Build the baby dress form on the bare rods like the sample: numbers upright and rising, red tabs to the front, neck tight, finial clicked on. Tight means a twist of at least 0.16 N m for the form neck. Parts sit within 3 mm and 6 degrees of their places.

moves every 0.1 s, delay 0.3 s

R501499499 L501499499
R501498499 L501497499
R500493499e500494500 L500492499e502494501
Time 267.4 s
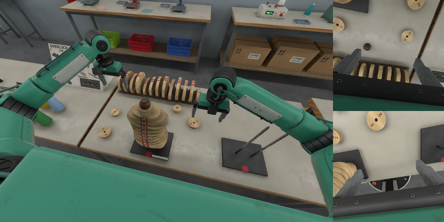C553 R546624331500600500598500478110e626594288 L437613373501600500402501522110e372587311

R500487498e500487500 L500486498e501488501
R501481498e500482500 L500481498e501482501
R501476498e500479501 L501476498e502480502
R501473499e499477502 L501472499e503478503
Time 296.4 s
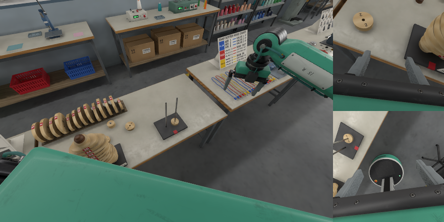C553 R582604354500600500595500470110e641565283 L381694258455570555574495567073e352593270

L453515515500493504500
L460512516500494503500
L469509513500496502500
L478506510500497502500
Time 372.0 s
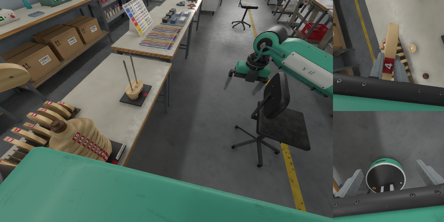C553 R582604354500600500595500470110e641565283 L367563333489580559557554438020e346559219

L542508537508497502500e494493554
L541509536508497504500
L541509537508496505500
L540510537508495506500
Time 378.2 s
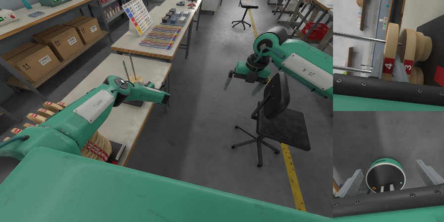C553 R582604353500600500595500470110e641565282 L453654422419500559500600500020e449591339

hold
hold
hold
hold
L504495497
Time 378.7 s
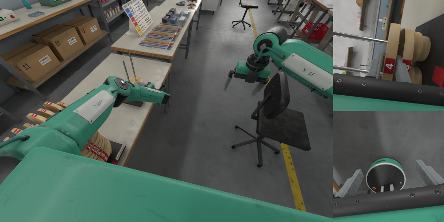C553 R582604353500600500595500470110e641565281 L453655422419500559500600500027e449591339

L512495495
L522495492
L528495490
L528495489500501501500
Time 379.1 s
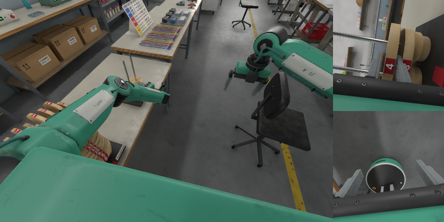C553 R582604353500600500595500470110e641565281 L453655422419501559501600500028e449591339

L524494489499502500500
L512491489497502499500
L498489488494503497500
L488484485491505495500
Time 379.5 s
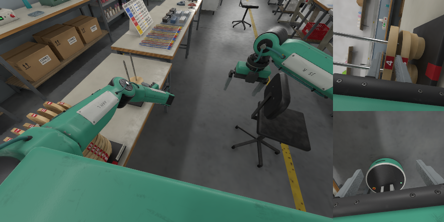C553 R582604353500600500595500470110e641565281 L462654419419501559501600500026e455592338

L481477481489506493500
L476473478487507492500
L473470475486508492500
L472470474485509491500
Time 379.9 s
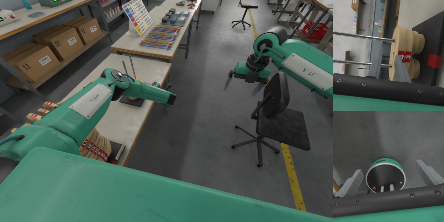C553 R582604353499600500595501470110e640565282 L463649415423509563504600492026e445582342

L471472474485509491500
L469473474485509492500
L467475474486509492500
L465476473485510492500
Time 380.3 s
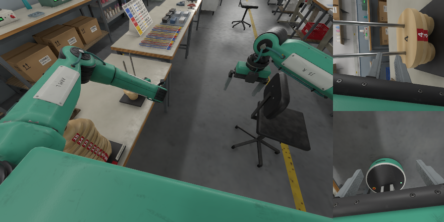C553 R582604353500600500595500470110e641565282 L453637405433530568513595472026e420562344

L464478472485510492500
L462480473486511492500
L460482473486511492500e434500444
L457484473487511493500e435507436
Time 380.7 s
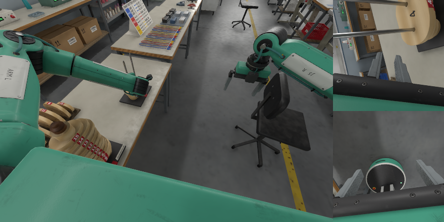C553 R582604354500600500595500470110e641565282 L440626395448551568518585450026e393548333

L456486473488511493500e443511432
L455489474489512494500e452518430
L454493475489512494500
L453496477490511495500
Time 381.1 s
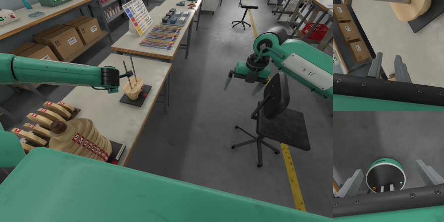C553 R582604354500600500595500470110e641565282 L424618384465569563517571432026e365546310

L452498479491511495500
L451501479490511495500
L451502480490511494500
L451504481490511494500
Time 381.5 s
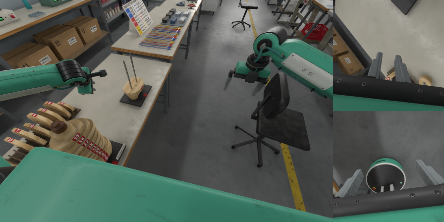C553 R582604354500600500595500470110e641565282 L404615374482581556510558419026e347554280

L451506482490510494500
L450507483489510494500e499510479
L450508484489510494500e500508488
L451509485489510494500e500503495
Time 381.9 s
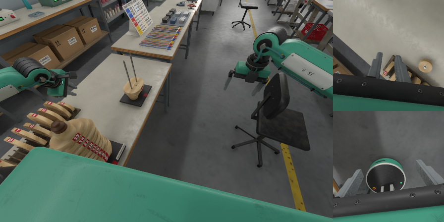C553 R582604354500600500595500470110e641565283 L383616366498589546501546411026e343562257

L451510485489509494500e500499503
L450511486488509494500e500495512
L450512487488508493500e501494518
L450513487488508493500
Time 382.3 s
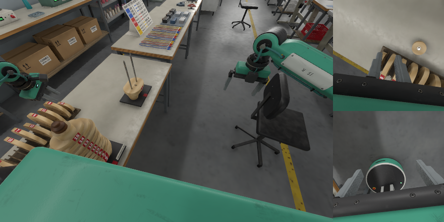C553 R582604354500600500595500470110e641565283 L361620360512595530491531405026e342566250

L451514488488508494500
L455514489488508495500
L460511491489507495500
L467507493492505496500
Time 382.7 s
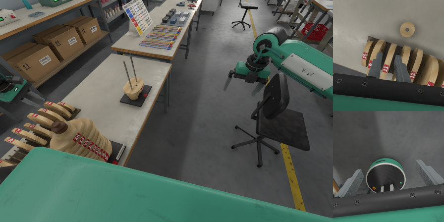C553 R582605354500600500595500470110e641565282 L340626355525596512482516403026e343564256

L476505495494503498500e510493536
L486503496496502499500e508498525
Le504500513
hold
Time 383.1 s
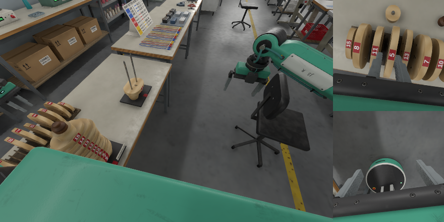C553 R582605354500600500595500470110e641565282 L323632351534594494473504404026e346557273

hold
hold
L500499499
L501500499500500500507
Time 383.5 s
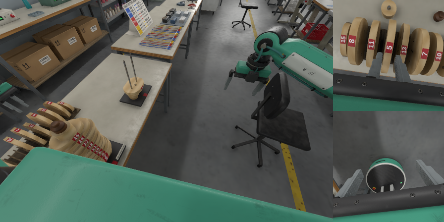C553 R582604354500600500595500470110e641565282 L319632351535593490471501404026e347556278

L504505497
L508511496500500501500
L510518495
L511521495
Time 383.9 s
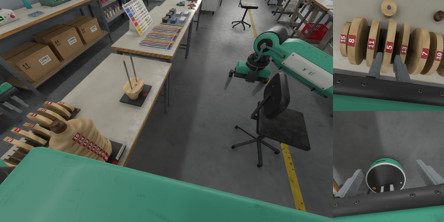C553 R582604354500600500595500470110e641565282 L319632351535593490471501404026e347556279

L510523495
L509522496
L508517497
L507512497
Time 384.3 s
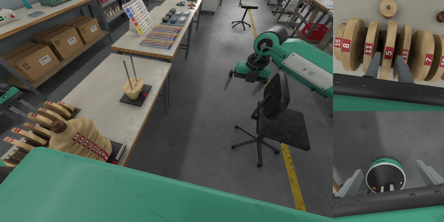C553 R582604354500600500595500470110e641565282 L322640350534594490471500404033e347557277

L504506498
hold
hold
hold
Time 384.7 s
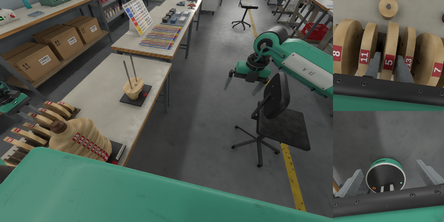C553 R582604354500600500595500470110e641565282 L325648348534593490471500404033e347558278

hold
hold
L503499499
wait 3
L501498498500500500467
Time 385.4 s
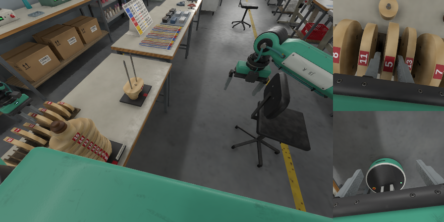C553 R582604354500600500595500470110e641565282 L326649349534593490471500404033e347558279

hold
hold
hold
L499494500
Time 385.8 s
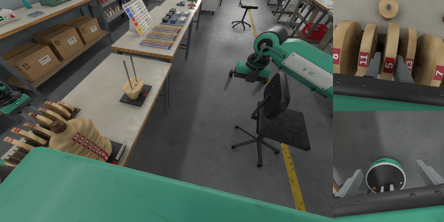C553 R582604354500600500595500470110e641565282 L326649348534593490471500404021e347558278

L496486500
L493476501
L491467502
L494462501500499501500
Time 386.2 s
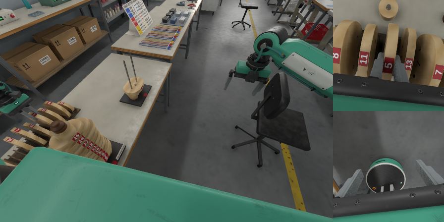C553 R582604354500600500595500470110e641565282 L326648349534593490471500404020e347558278

L501459499501497503500
L510457496502495504500
Re499500502 L520456493504492506500e492506462
L528457491505490508500
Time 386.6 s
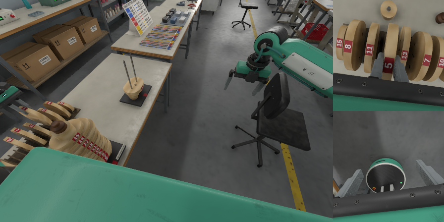C553 R582604354500600500595500470110e642565282 L322634349533594490473500404020e346557275

L534457490505489509500
L537458492506489508500
L538459494507488508500
L539460496508489509500
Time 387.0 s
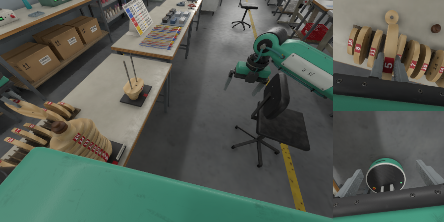C553 R583604354500600500595500470110e642566282 L331617347523597500485503401020e343561258

L541460498509489510500e500505489
L543462502510489509500e500503497
L543464506511490509500e500503505
L544466511513491510500
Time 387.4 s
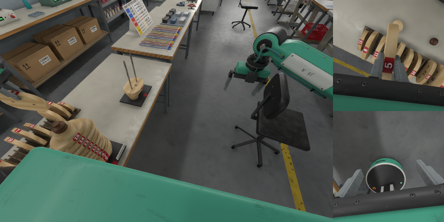C553 R582604354500600500595500470110e641565282 L347600345508599513500513401020e342564246

L544469515514492510500
L544473519515493509500
L542477523517494509500
L541481527517495509500
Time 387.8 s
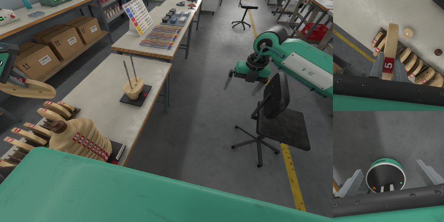C553 R582604354500600500595500470110e641565283 L365585348490595530512531406020e342564247

L538485529517497509500
L538488532518498509500
L537492533518498508500
L538494535518497508500
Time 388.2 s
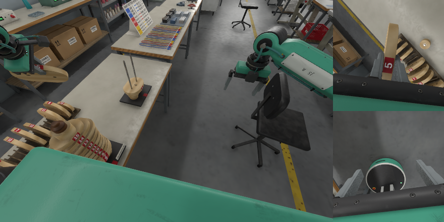C553 R582604354500600500595500470110e641565283 L382577359475583550514554417020e342560258

L540497536517496508500
L541500536517494508500e524486560
L542503536517493508500e531485564
L541504534516493508500e538488564
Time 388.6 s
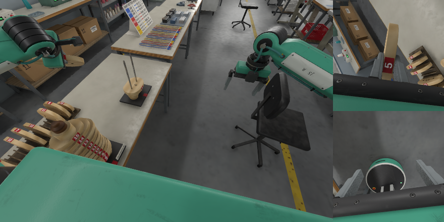C553 R582604354500600500595500470110e641565283 L398574374464564568509575434020e346554275

L542507534516492507500e545494565
L542510533515491506500e549498562
L541512532514491506500e555494558
L541513531514491506500e564485555
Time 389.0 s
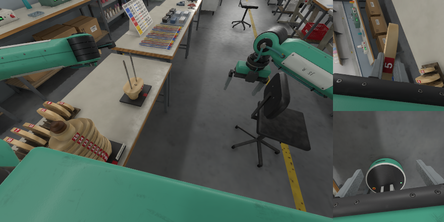C553 R582604354500600500595500470110e641565282 L415576389450542576506589455020e357549300

L541514531514490505500e572480551
L540515530513489505500e577486545
L539515529512489504500e581491538
L537517527511490504500e582497531
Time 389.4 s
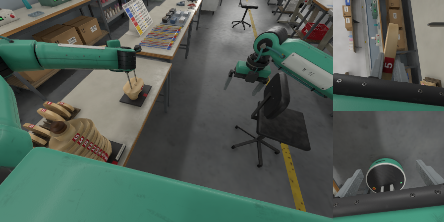C553 R582604354500600500595500470110e641565282 L432583404437522575504597475020e380545324

L532515523510491503500e574503522
L526512518508492502500e559514515
L518509512506494501500e540518509
L510506507503497501500
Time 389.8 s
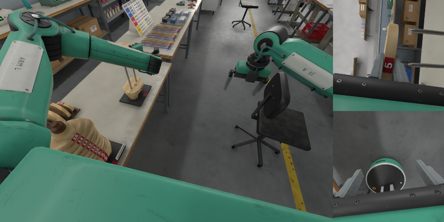C553 R582604353500600500595500470110e641565282 L448590416425506566501600492020e412541340

hold
hold
hold
L499499499
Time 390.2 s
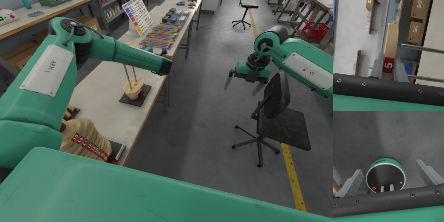C553 R582604353500600500595500470110e641565282 L456594421421500561500600500020e430546345

hold
hold
L498499499
L497499499501500501500
hold
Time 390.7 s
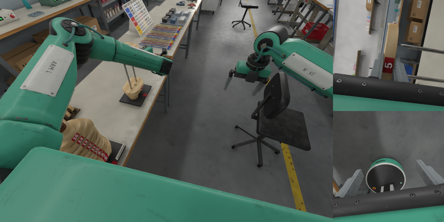C553 R582604353500600500595500470110e641565282 L456594421421500561500600500020e430546345

L499499499
hold
L500499499
L500506499500500500500
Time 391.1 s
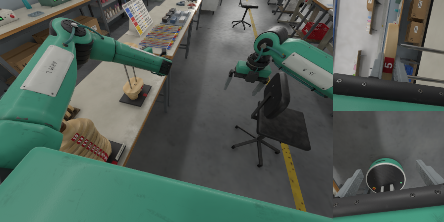C553 R582604353500600500595500470110e641565282 L455594421421499561499600500020e430546345

L500514499500501499500
L499519499
L499521499
L499527499
L500533499
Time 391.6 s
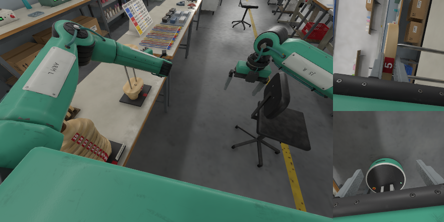C553 R582604353500600500595500470110e641565282 L455598422421500561500600500020e431548345

L500543499
L500550499
L500554499
L500555499
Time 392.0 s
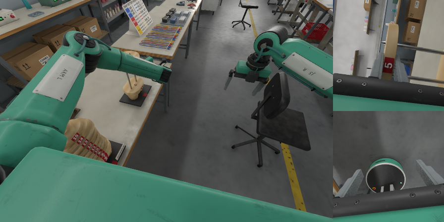C553 R582604353500600500595500470110e641565282 L455609422421500561500600500020e433556346

L500550499
L500543499
L500531499500501500500
L500521499
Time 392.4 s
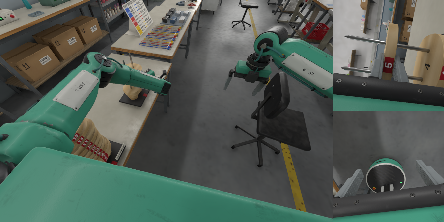C553 R582604353500600500595500470110e641565282 L455632422421500561500600500020e440573345

L499510499
L499503499
hold
hold
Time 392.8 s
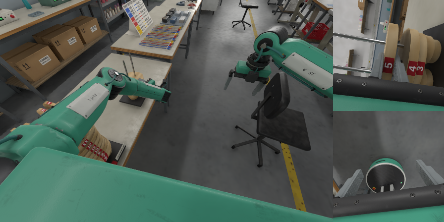C553 R582604353500600500595500470110e641565282 L455647422421500561500600500020e446584342

hold
hold
L499497499
hold
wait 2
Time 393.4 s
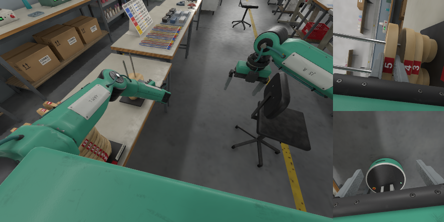C553 R582604353500600500595500470110e641565282 L455648422421501562501600500020e446585342

L500498499500500500515
L500498499500500500506
hold
L499496499
L503495497
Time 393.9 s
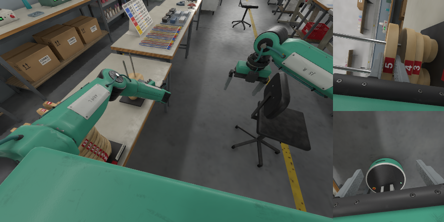C553 R582604353500600500595500470110e641565282 L455648422421501562501600500032e446585342

L511495495
L520496492
L527496491
L526495490
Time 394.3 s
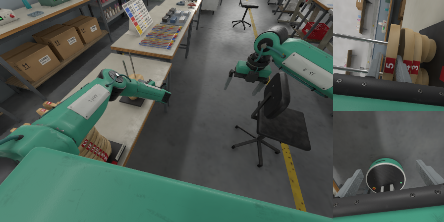C553 R582604353500600500595500470110e641565281 L455649421421502562501600499028e446585341

L519494490500501501500
L508493490498502499500
L497487489496504497500
L488478486494506496500
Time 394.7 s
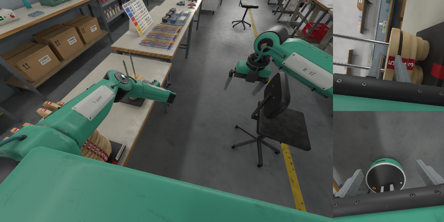C553 R582604353500600500595500470110e641565282 L465648419421501562501600500026e452586341

L481471482492508494500
L476465479491509493500
L473463476490510493500
L471464475489511493500
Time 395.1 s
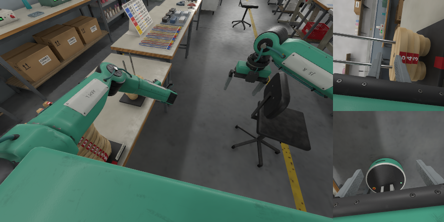C553 R582604353500600500595500470110e640565282 L465642414425507566504600494026e444577344

L470465474488511493500
L468467473488510493500
L467469471488510493500
L465472470488511494500
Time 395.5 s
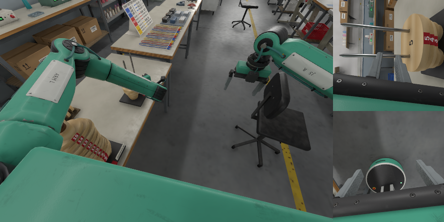C553 R582604353500600500595501470110e641565282 L455627405438523575512597479026e418557343

L464475469487511494500
L463478469487510495500e431498447
L461481468487510495500e431515438
L459486467488510496500e435520431
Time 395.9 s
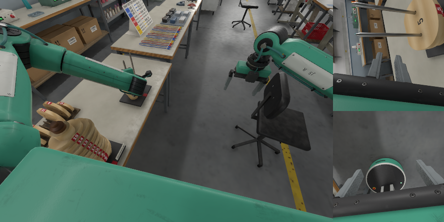C553 R582604354500600500595500470110e641565282 L442614394453542578515591461026e390542331

L458490467488510497500e446522429
L458494467488509498500e455527428
L457499467488509499500
L456505467489508500500
